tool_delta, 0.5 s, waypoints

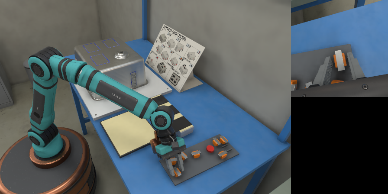R 126 778 498, 27 83 -49, -88 0 -48, 34. Base. Camera 794, 0 63 78, 100 0 0

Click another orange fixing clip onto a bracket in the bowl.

R499499502500500500466 B500500500
